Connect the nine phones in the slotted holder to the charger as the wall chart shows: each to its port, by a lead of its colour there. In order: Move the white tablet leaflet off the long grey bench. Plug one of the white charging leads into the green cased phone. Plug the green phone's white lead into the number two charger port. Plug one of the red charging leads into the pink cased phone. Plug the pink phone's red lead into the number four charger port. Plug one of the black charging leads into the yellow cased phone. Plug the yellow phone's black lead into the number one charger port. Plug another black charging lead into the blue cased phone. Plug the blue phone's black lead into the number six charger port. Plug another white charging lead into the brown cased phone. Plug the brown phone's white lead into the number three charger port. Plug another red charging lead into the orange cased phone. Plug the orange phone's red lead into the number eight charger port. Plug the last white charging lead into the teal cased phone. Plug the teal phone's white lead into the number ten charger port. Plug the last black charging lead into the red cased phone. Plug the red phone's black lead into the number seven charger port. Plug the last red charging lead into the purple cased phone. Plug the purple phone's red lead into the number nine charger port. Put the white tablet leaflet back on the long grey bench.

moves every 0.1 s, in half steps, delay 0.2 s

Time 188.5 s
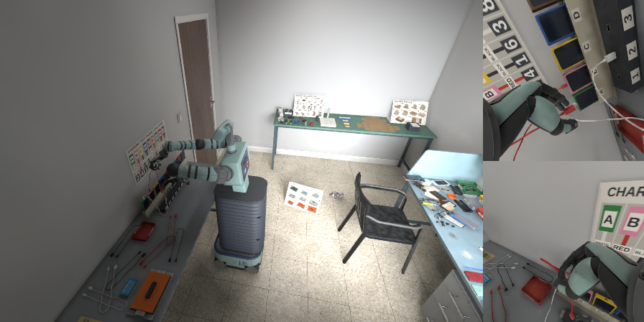C533 R347738592502570429400508505000t515532590i516543591m506537554e413733676 L355788601456541420588500452025t512479604i518442605m504442605e389720569

Lt501488497i499508498m500504499
Lt500499500i500501500m499500500
L503498500t501496499i500503500m500502500
Lt499503502i500500501m500503501
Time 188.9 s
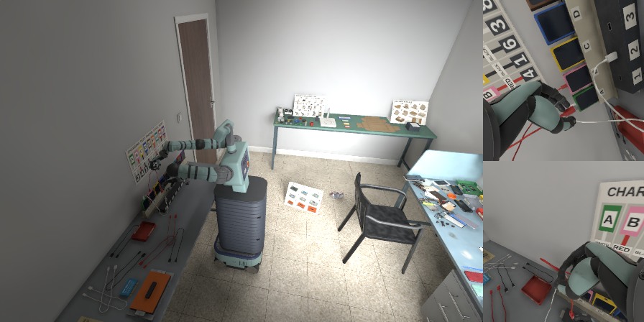C533 R347738592502570429400508505000t515532590i516543591m506537554e413733676 L354788601456540420588500452012t513471603i517448604m504445604e389720569

Lt500501502i500502501
L503496502t500500502i500502501m500504501
Lt500497500i500504500m500505500
Lt500495500i500505500m500505500
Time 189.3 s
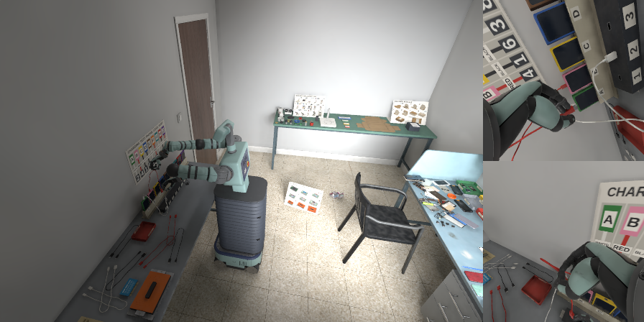C533 R347738592502570429400508505000t515532590i516543591m506537554e413733676 L354788600456541420588500452012t513473604i517448605m504447605e389720569

Lt500494500i500505500m500506500
Li500505500m500505500
Lt500495500i500505500m500506500
Lt500493498i500505499m500503499
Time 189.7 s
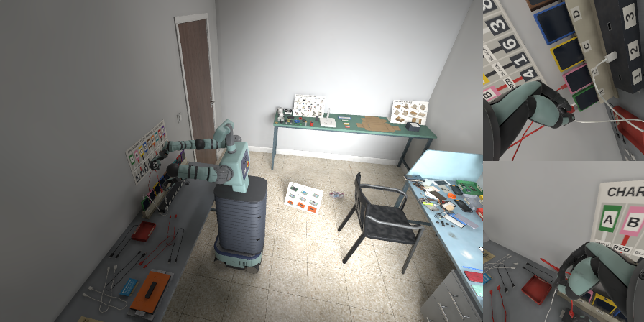C533 R347738592502570429400508505000t515532590i516543591m506537554e413733676 L354788601456541420588500452001t513468605i518454606m504454606e389720569

Lt501484493i499511495m500505497
Lt503477489i498516492m500508496
Lt503477488i498517492m500508496
Lt504479490i498516493m501506497
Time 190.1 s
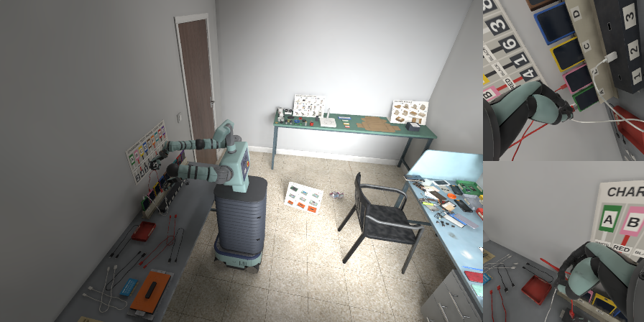C533 R347738592502570429400508505000t515532590i516543591m506537554e413733676 L354788601456541420588500452000t512463604i518457605m504458604e389720569

Lt503490495i498508496m501500499
Lt502508501i499493500m500490501
Lt501520502i500487500m500484501
Lt501521502i500484501m500487501
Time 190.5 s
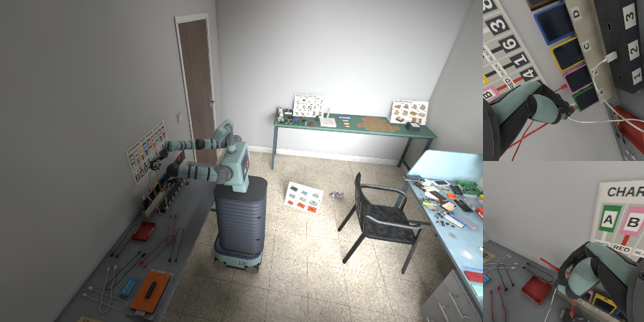C533 R347738592502570429400508505000t515532590i516543591m506537554e413733676 L354788601456541420588500452000t511459602i518458605m503458604e389720569

Li500487500m501489500
hold
Lm500497500
Li500499500
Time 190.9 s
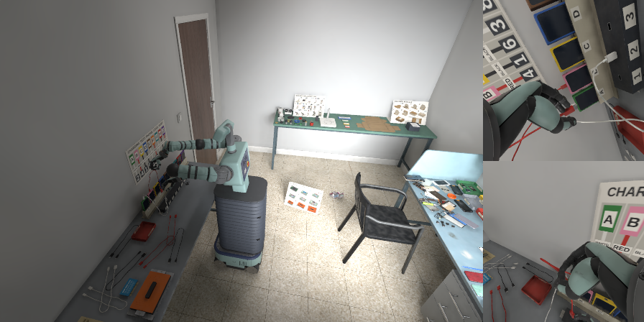C533 R347738592502570429400508505000t515532590i516543591m506537554e413733676 L354788601456541420588500452025t512479604i518442605m504442605e389720569

hold
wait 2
L502496504500498500500
L503492515500486500500
L505486529500472500500
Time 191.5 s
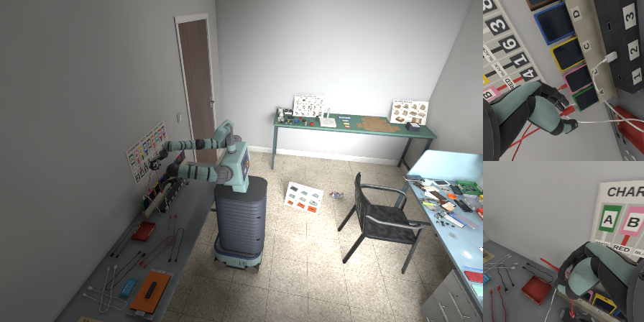C533 R347738592502570429400508505000t515532590i516543591m506537554e413733676 L354788601457541420588500453028t513481604i518440605m503441605e389720569

L504480537500464500500
L505470535500464500500
L505452522500478500500
L504438511
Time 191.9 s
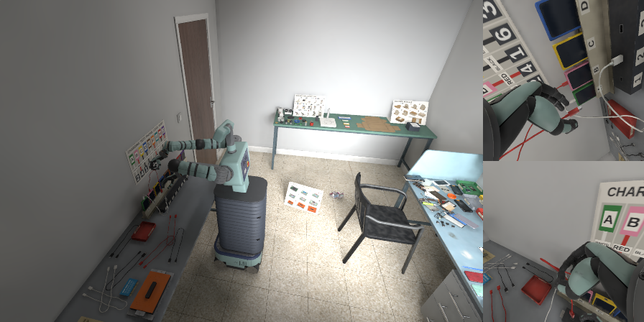C533 R347738592502570429400508505000t515532590i516543591m506537554e413733676 L355785607478541411597500476028t513481604i518440605m503441605e390717584

L503444502
L503458500
L503476500
Le498504496
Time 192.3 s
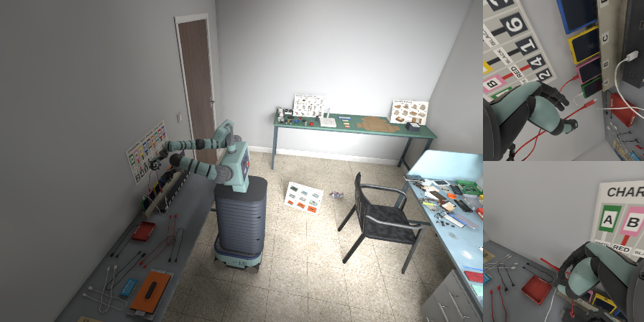C533 R347738592502570429400508505000t515532590i516543591m506537554e413733676 L355775608480541411598500478028t513481604i518440605m503441605e392711584

L502496501
hold
hold
hold
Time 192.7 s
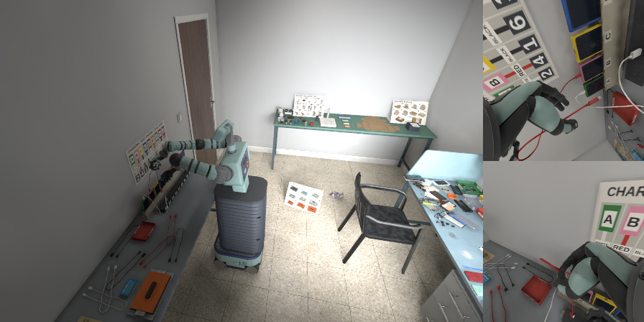C533 R347738592502570429400508505000t515532590i516543591m506537554e413733676 L355773608480541411598500478028t513481604i518440605m503441605e392709583

R506496502500494500500
R506496502500488500500 L503496502
R507496501499484502500
R510496500499478502500
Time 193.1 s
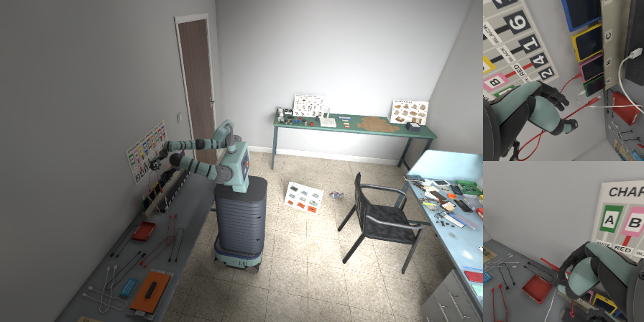C533 R347738592505570429400508501000t515532590i516543591m506537554e413733676 L355773608480541411598500478028t513481604i518440605m503441605e392709583

R511498499500474500500
R511496499500472500500
R512496497500472500500
R511498499500476500500e504484485
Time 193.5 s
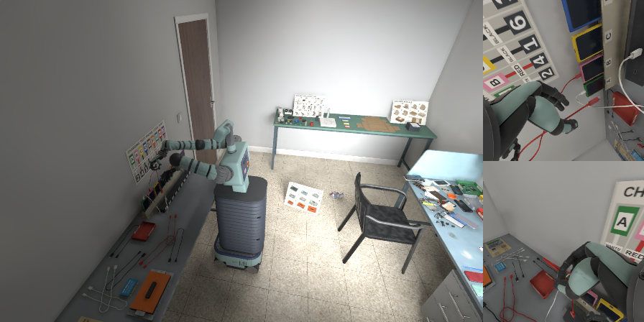C533 R349738591519570431402508482000t515532590i516543591m506537554e414734674 L355773608480541411598500478028t513481604i518440605m503441605e392709583

R510498500499482502500e502482491
R508496503499488502500e502486491
R506496502500494500500e505492494
R506498502e499498492
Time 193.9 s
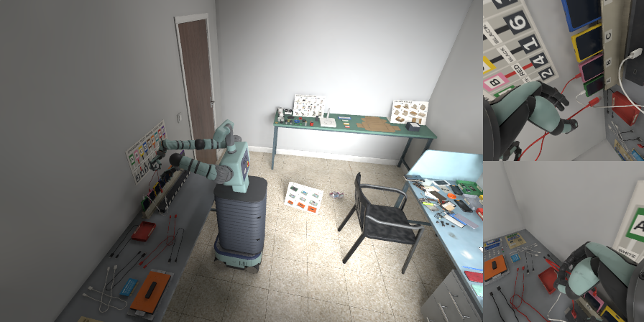C533 R351738591528570434406508467000t515532590i516543591m506537554e415731672 L355773608480541411598500478028t513481604i518440605m503441605e392709583

hold
hold
hold
hold
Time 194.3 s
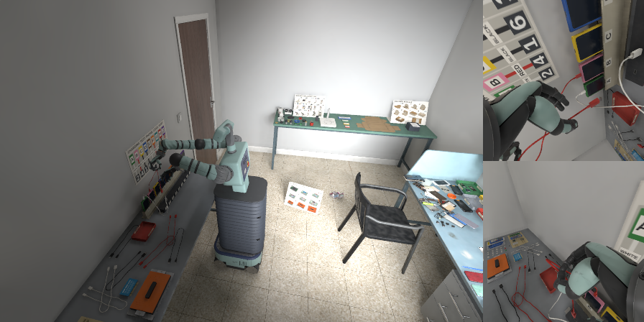C533 R351738591529570435406508467000t515532590i516543591m506537554e415731672 L355773608480541411598500478028t513481604i518440605m503441605e392709583

hold
L500516497500506500500
L496534492500510500500
L491544485500512500500
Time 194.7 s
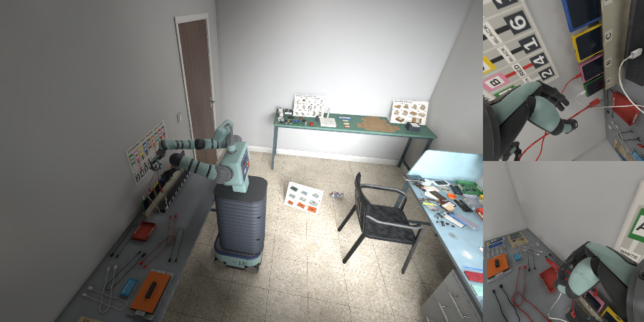C533 R351738591529570435406508467000t515532590i516543591m506537554e415731672 L355774608479541411597500477028t513481604i518440605m503441605e392710582

L489548481499514502500e484552469
L492540478
L493528479500504500500
L499514489
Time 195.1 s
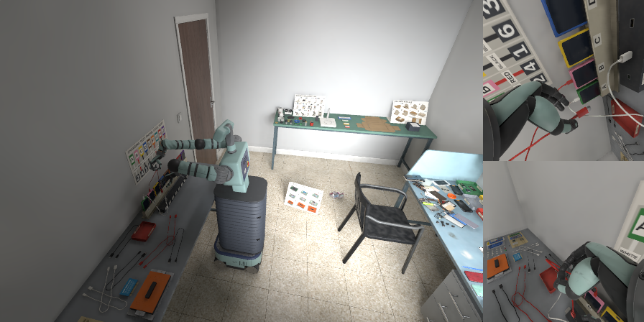C533 R351738591529570435406508467000t515532590i516543591m506537554e415731672 L352785604471540413595500469028t513481604i518440605m503441605e389719577

hold
R505496504
hold
L503492502
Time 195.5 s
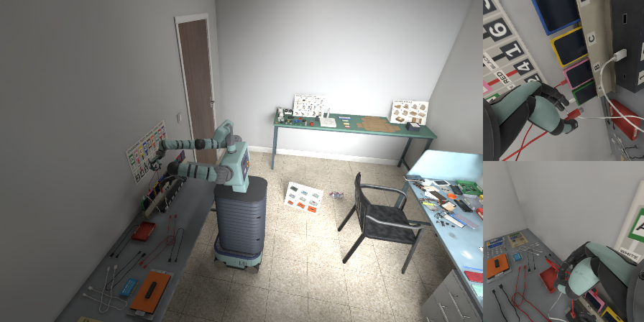C533 R351738591529570435406508467000t515532590i516543591m506537554e415731672 L351787602471540413595500468028t513481604i518440605m503441605e389721575

L501478511500496500500
L501460524500490500500
L501446534502488501500
L501442531500486500500
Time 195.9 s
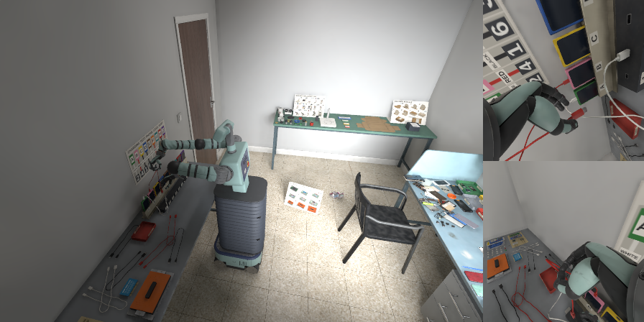C533 R351738590529570435406508467000t515532590i516543591m506537554e415731672 L351784604473540413596500470028t513481604i518440605m503441605e389720576

L498454509500490500500
L496472486
L498486483
hold
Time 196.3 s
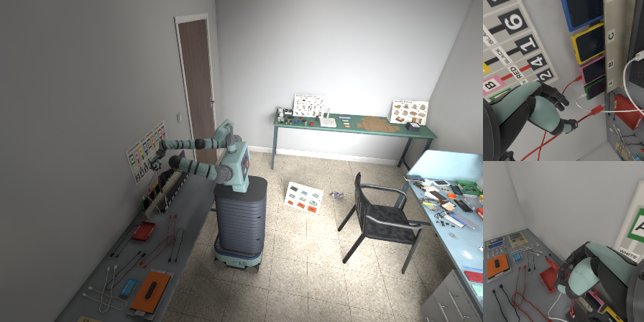C533 R351738591529570435406508467000t515532590i516543591m506537554e415731672 L350774607480541411598500478028t513481604i518440605m503441605e391712580

hold
hold
hold
hold
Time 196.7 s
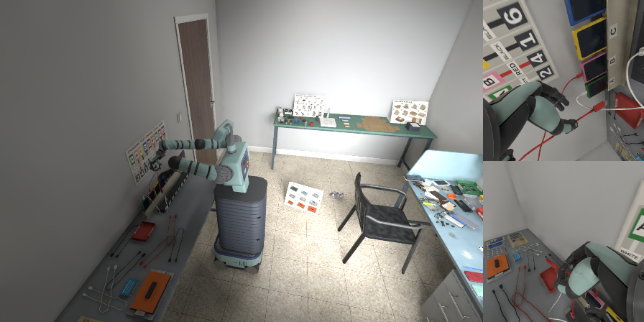C533 R351738590529570435406508467000t515532590i516543591m506537554e415731672 L350773606480541411598500478028t513481604i518440605m503441605e391712579

L502516494500504500500
L502538488500510500500
L499550482499514502500e486546469
L499554476500514500500
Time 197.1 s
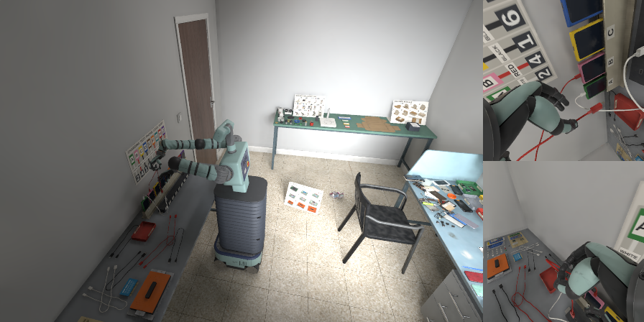C533 R351738591529570435406508467000t515532590i516543591m506537554e415731672 L350778605477541412597500475028t513481604i518440605m503441605e390715577

L498544473500510500500
L498528473
L501514483
hold
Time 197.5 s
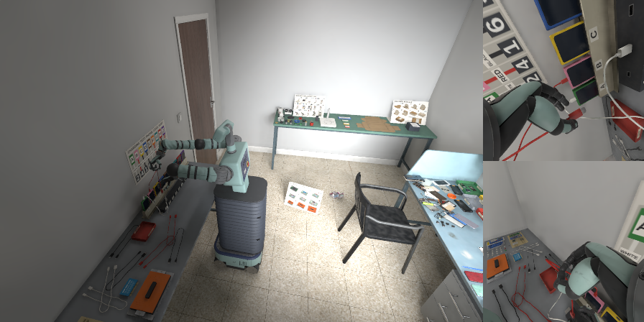C533 R351738590529570435406508467000t515532590i516543591m506537554e415731672 L348788599470541414595500468028t513481604i518440605m503441605e388723571

hold
hold
hold
hold
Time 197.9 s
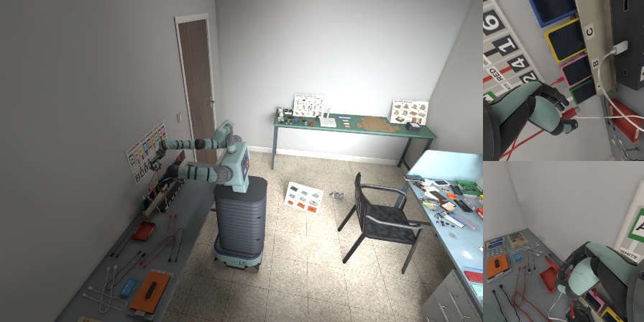C533 R351738591529570435406508467000t515532590i516543591m506537554e415731672 L348789598470541414595500468028t513481604i518440605m503441605e388723570

Lt500499500i500501500m500501500
L504494501t501494499i500503500m500502500
Lt500498500i500501500
L503496500t500496500i500504500m500505500
Li500504500
Lt500497500m500505500
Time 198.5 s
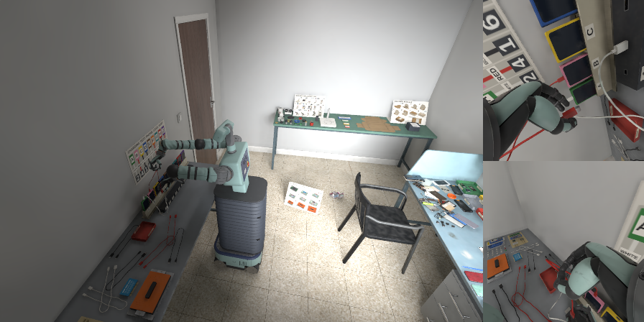C533 R351738591529570435406508467000t515532590i516543591m506537554e415731672 L348788598470541414595500468023t513478604i518442605m503442605e388723570

Lt500497500i500504500m500505500
Lt500497500i500504500m500505500
Lt500497500i500504500m500505500
Lt500497500i500504500m500505500
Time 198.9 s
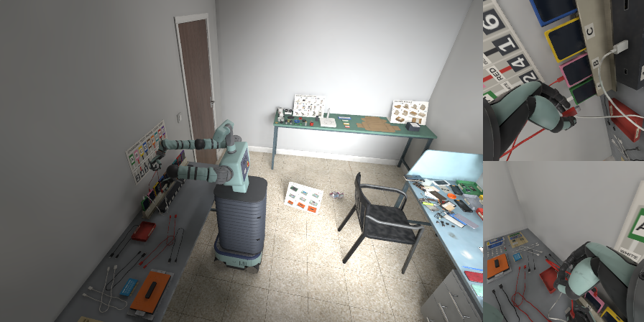C533 R351738591529570435406508467000t515532590i516543591m506537554e415731672 L348788598470541414595500468014t513475604i518447605m503449605e388723570

Lt500497500i500504500m500505500
Lt500496500i500504500m500505500
Lt499500500i500505500m500503500
Lt500498499i500502499m500502499
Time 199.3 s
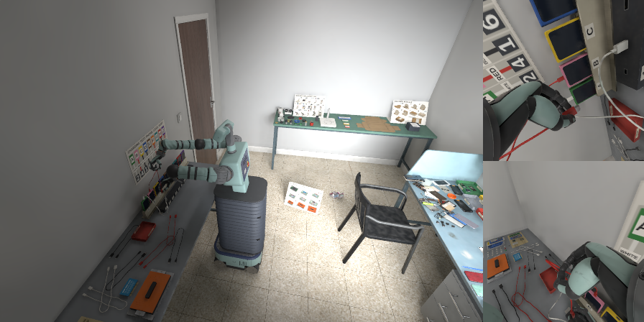C533 R351738591529570435406508467000t515532590i516543591m506537554e415731672 L348788598470541414595500468006t513472604i518452605m503454606e388723570

Lt501488496i499506497m500504497
Lt502478492i499510495m501506496
Lt502476490i499513494m501508496
hold
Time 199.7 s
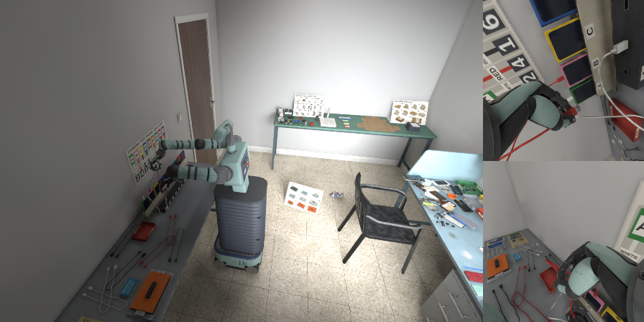C533 R351738591529570435406508467000t515532590i516543591m506537554e415731672 L348788598470541414595500468003t513471604i518454605m503456605e388723570

Li498514494m500509495
R503498512500502500500 L504496511m500510495
R505500529500506500500 L505498529498500499500
R503502554500512500500 L506498556498500496500
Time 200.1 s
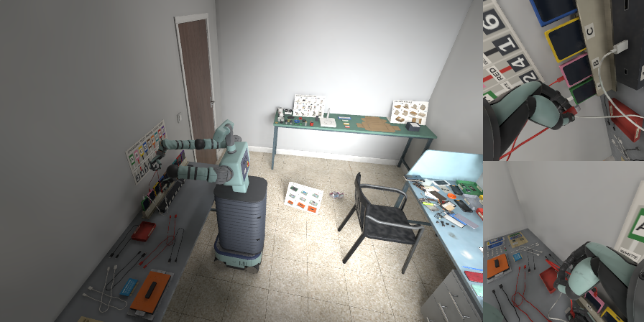C533 R351738591529570435406508467000t515532590i516543591m506537554e414731673 L348788598470541414595500468002t513469604i517454605m503455605e388723571

R503506577500518500500 L507498582
R504510595498524499500 L508500599498500496500
R505512603498526499500 L509500607499500494500
R503514605500526500500 L510500610501500493500
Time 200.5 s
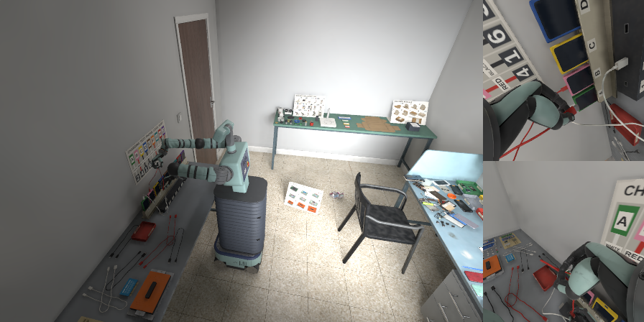C533 R350740603521570432403508478000t515532590i516543591m506537554e412738692 L349789612471540413595498468002t514469604i515454605m503456605e388725586

R503518602501526498500 L510502610499502494500
R503530589501522498500 L509518594499502494500
R503548567501516498500 L508542567
R501566537501510498500 L503562538501502498500
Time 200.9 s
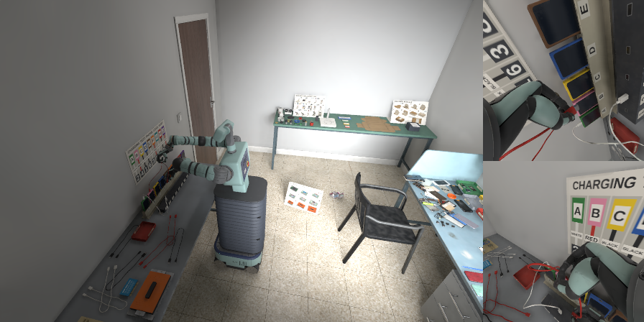C533 R350744626506570429400508499000t515532590i516543591m506537554e415744712 L351790636474541412595493468002t514469604i515454605m503456605e392732605

R500576513 L500574513
R500578500 L501580498
R502578497 L502578494t500478490i501515493m501507496
R504568498 L502568497
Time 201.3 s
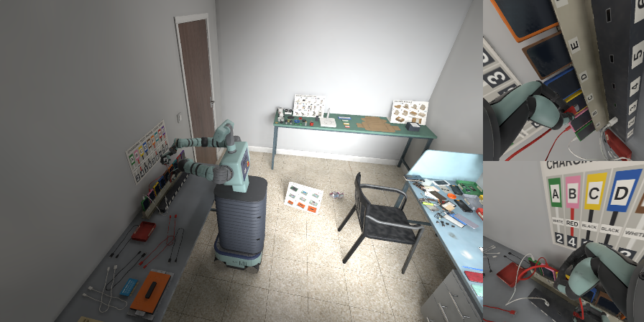C533 R350758634502570429400508505000t515532590i516543591m506537554e417752717 L351803644475541412595491469001t514469604i515454605m503457605e395743612

R504550498 L502550497
R501530498 L502530497
R501512498 Lt499479490i503516492
hold
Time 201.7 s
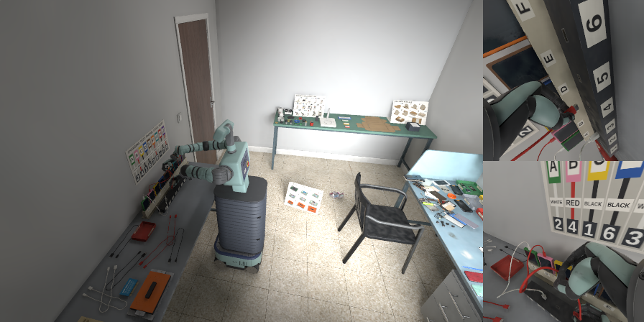C533 R350774633502570429400508505000t515532590i516543591m506537554e420763718 L351819644474541413594491468001t514469604i514454605m504457605e398756614

hold
hold
hold
hold
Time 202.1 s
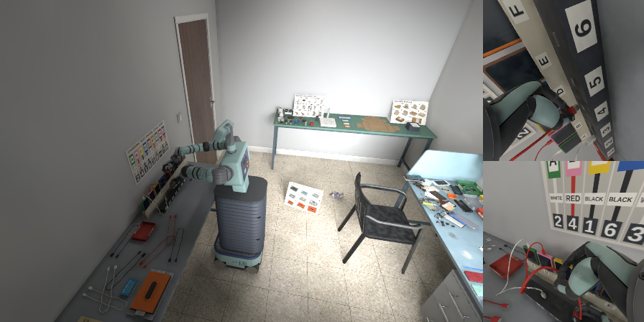C533 R350775633502570429400508505000t515532590i516543591m506537554e420763718 L351820643474541413594491468001t514470604i515454604m504457605e398756614

R501496496 L502496497t498478490i502515493
hold
hold
L502498497
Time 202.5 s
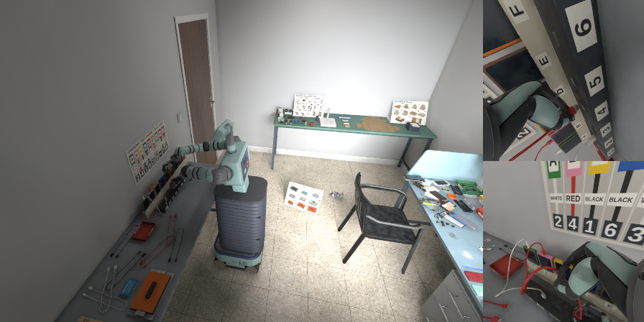C533 R350775633502570429400508505000t515532590i516543591m506537554e420763717 L351820643474541413594491468001t513470604i514454604m504457605e398756614

hold
L501496498500500497500
L503498500495504483500
L506500499494506469500
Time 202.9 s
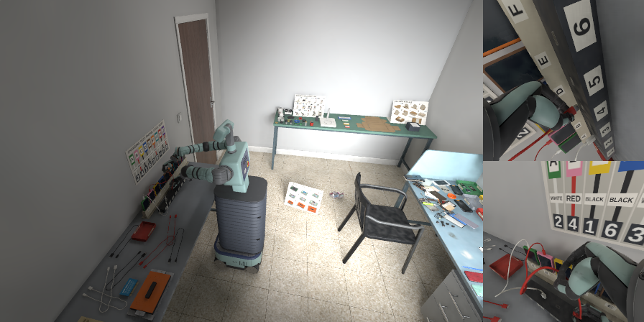C533 R350775633502570429400508505000t515532590i516543591m506537554e420763717 L351820643474541413594490468001t513470604i514454604m504456605e398756614

L504498498496504479500
L504496498501502493500
Lt498478490i502516492
L501496498500500500500
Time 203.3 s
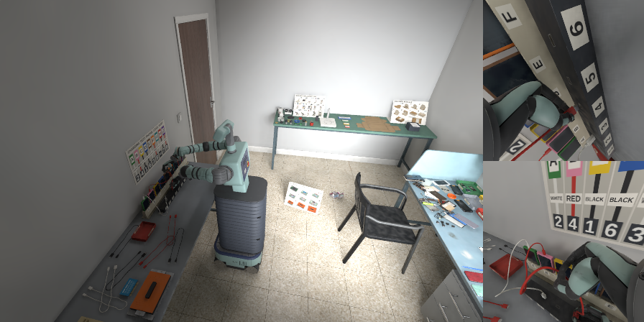C533 R350775633502570429400508505000t515532590i516543591m506537554e420763717 L352820643477542412591476465002t513470604i514454604m504456605e397755612

Li501514494m500508496
Lt499479491i498508497m500511495
Lt502477491i497506498m500512494
L504498495504496531500t505472486i497511495m501515492
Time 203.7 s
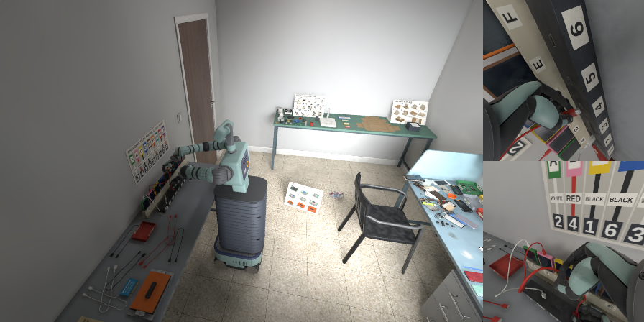C533 R350775633502570429400508505000t515532590i516543591m506537554e420763717 L351820643477542412591476465002t509470603i520456604m503453606e397755612

L505502494510492571500t505471485i498515492m502514492
L504500498509494563500t505471485i498518491m502516492
L503496500503498528500t505471485m499519489
L502500497
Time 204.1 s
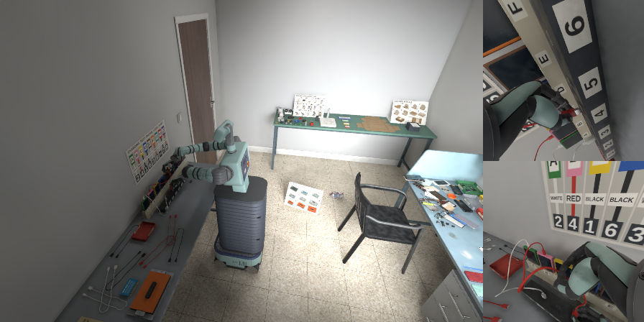C533 R350775633502570429400508505000t515532590i516543591m506537554e420763717 L351821643467537413594510469001t508468603i518456604m507453607e400760616

L502504497t508471485m501519490
L502506497500500503500t509470485m501517491
L502506497502500507500
L504502498
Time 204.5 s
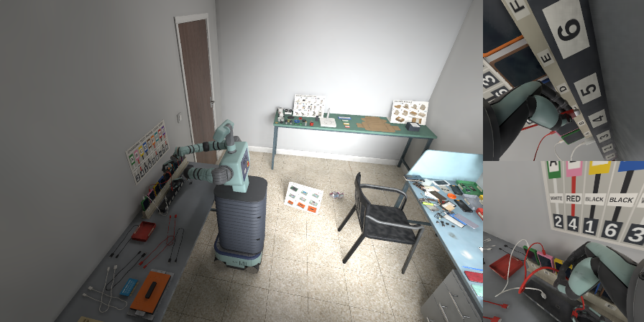C533 R350775633502570429400508505000t515532590i516543591m506537554e420763717 L351822643466536413594514469001t508469603i517456605m503453607e401762616

R501498498 Lt509470484m501518489
L502500497
hold
Lt510470484m502517490
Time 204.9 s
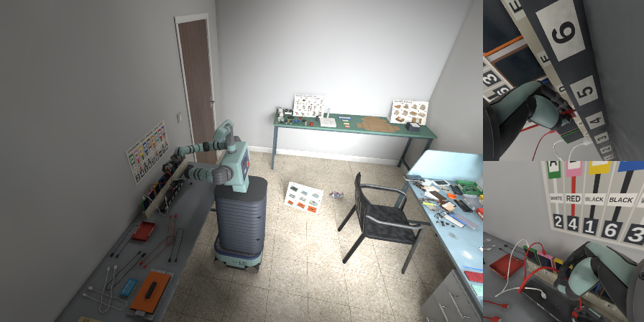C533 R350775633502570429400508505000t515532590i516543591m506537554e420763717 L351822643465536413594516469001t508469603i517456605m503453607e401763617

L502500497502500501500
L504500498502500504500
L505502497500500497500
L502504497497500488500
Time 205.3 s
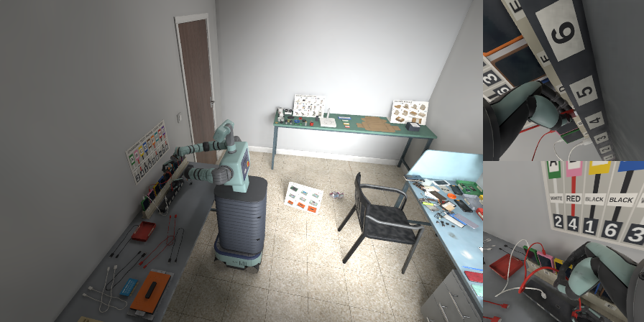C533 R350775633502570429400508505000t515532590i516543591m506537554e420763717 L352823643464535414593518469001t509469604i517456605m503454607e402763617

L502508497498500483500t511470484
L502510497498500483500
L502510494497500488500
L502510494499500492500
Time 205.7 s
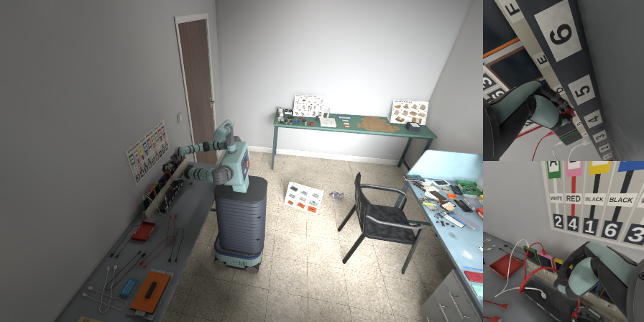C533 R350774633502570429400508505000t515532590i516543591m506537554e420763717 L352824643468537413595508469001t510469604i517455605m503454606e401762616

L504508495
L504508495
hold
hold
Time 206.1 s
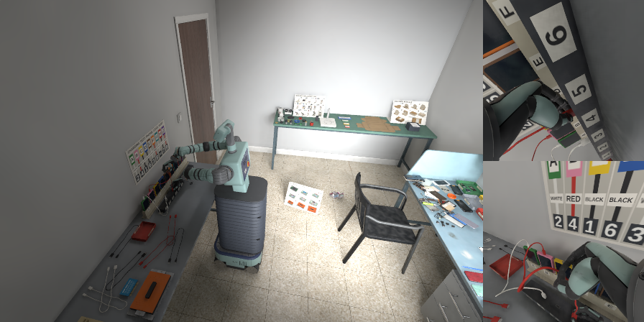C533 R350774633502570429400508505000t515532590i516543591m506537554e420763717 L352824643469537412595505468001t510469604i517455605m503454606e401763616

L500502497t508478490i499513494m501511494
L500496500t502493498i500504498m500503498
L500496500t500501500i501499500m501499500
L500494503i502498500m501498500
L506486515t501500499i501498500m500498500
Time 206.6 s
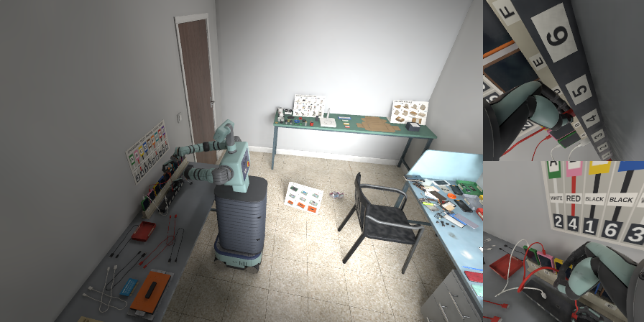C533 R350775633502570429400508505000t515532590i516543591m506537554e420763717 L352824643469537412595504469003t510470604i515455605m501455606e401763616

L513478526501500498500t501500499i500497500m500497500
L527468524507500498500t501504500i500494501m500492500
L543458514512496497500t502510501i500488501m501487500
L565442498521494493500t502508500i500490500m501490499
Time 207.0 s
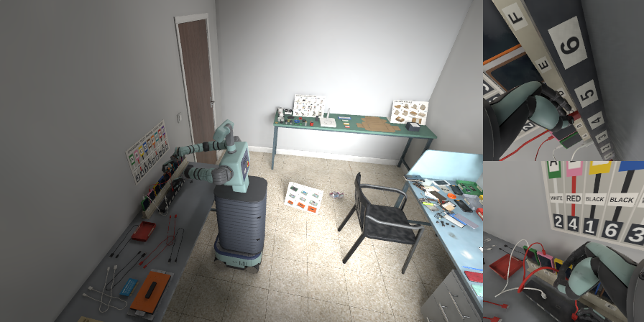C533 R350775633502570429400508505000t515532590i516543591m506537554e420763717 L353821647470539413595504469008t510472603i517452605m502451606e401760618

L584430485527492488500t502505500
L594420478531490486500
L598416470533488488500
R505498497502502504500 L577412449533490488500
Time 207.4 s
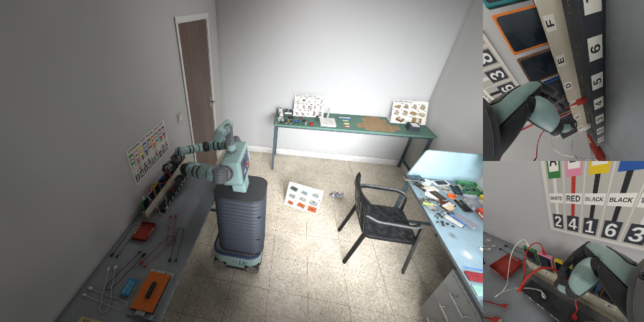C533 R350775633502570429400508505000t515532590i516543591m506537554e420763717 L368809646475555420596503472027t512481604i517441605m503440605e394741611

R506500492503504505500 L550410425536492487500
R507504488505506507500 L523412403534494489500e480428359
R507506485507506508500 L500416390532496489500e489460328
R508506483507506508500 L486416389532496489500e508478313
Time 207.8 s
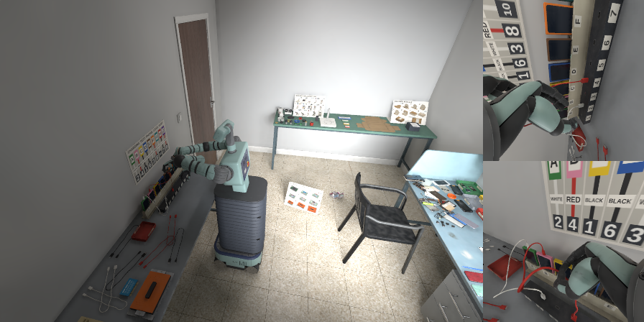C533 R351775633499571430400505507000t515532590i516543591m506537554e420764717 L383791634484577438597501477028t513481604i517441605m503440605e390719590

R513508480508506509500 L478414396533498493500e533492307
R521516473517514521500 L466408414533500503500e548512324
R527520466524522531500 L449402432534502512500e560520351
R531524458528526535500 L437400445535504517500e565520380
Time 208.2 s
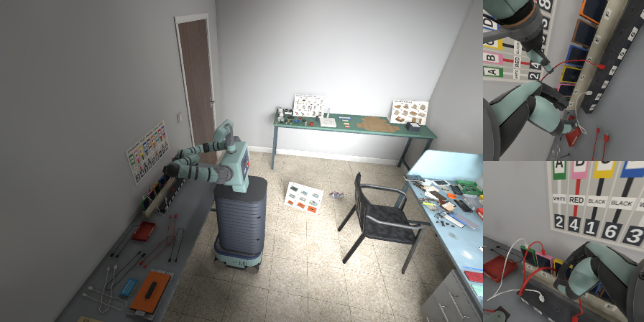C533 R352778629489576435401497513000t515532590i516543591m506537554e420766714 L379773612489591460597502477028t513481604i517441605m503440605e396717549

R533526452529528538500t500503499 L431398452535504520500e565512406
R532528454527528537500t500496506i499505506m500500502 L427402457535506520500
R529526457525526536500t499479514i496523514m500500503 L431404461533506519500
R526522464522522530500t500466513i496534513m500500503 L445420469529504515500
